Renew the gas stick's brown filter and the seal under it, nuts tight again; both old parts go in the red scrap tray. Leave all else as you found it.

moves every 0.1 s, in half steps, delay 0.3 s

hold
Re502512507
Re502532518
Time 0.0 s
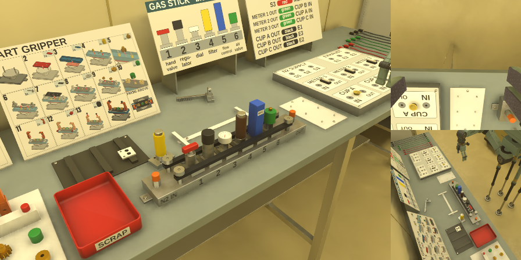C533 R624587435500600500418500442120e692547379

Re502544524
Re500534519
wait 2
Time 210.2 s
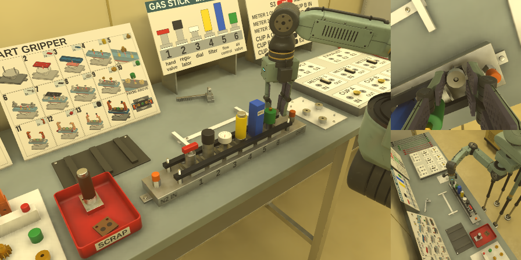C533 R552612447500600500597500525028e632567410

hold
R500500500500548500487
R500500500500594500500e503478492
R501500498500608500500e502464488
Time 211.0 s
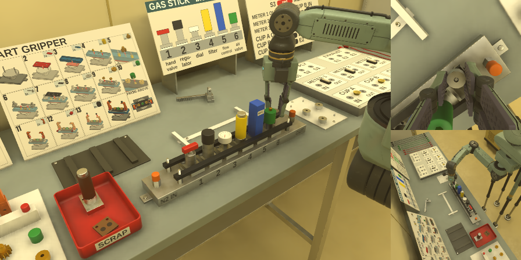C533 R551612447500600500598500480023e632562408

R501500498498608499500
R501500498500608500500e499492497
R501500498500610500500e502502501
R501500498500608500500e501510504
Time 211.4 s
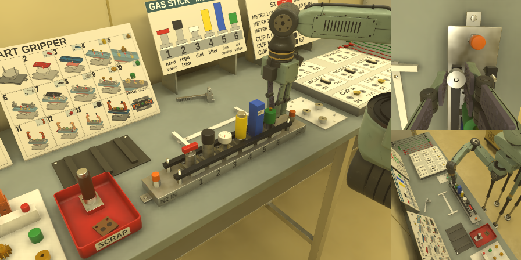C533 R551612447500600500551500414022e632555406

R499500497500608500500
R499498497499608502500e501498498
R499498497499610502500e501500498
R499498497500610500500e501506503
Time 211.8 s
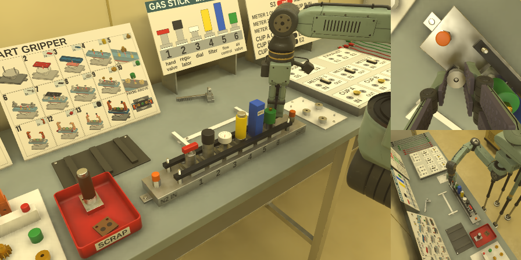C533 R552612447501600500470500405022e632554406

R499498497500610500500e501506503
R499498497499610502500
R499498497499610502500e501498498
R499498497500610500500
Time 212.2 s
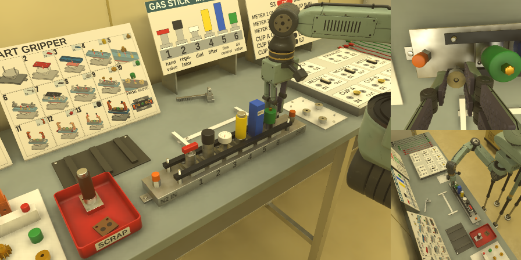C533 R552612447500600500409500458022e632554406

R498498499500610500500e501508503
R498498499500608500500
R498498499499608502500e502504501
R498498499500598500500e501506503
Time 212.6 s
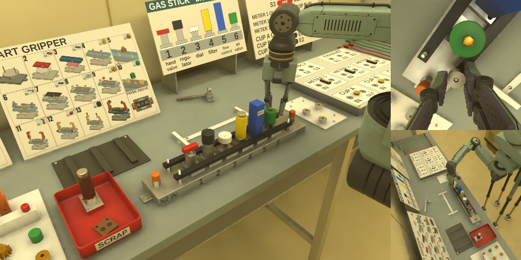C533 R552612447500600500408500539022e632553405

R498498499500578500510
R498498499500504500506
R500500500500430500500
R500502500499396502500e505536510
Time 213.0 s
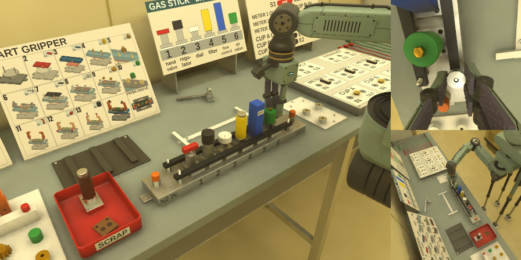C533 R552612447500600500454500589022e632554406

R502500501500390500500
R502500501500392500500
R500500500500392500500e498534512
R498500499500392500500
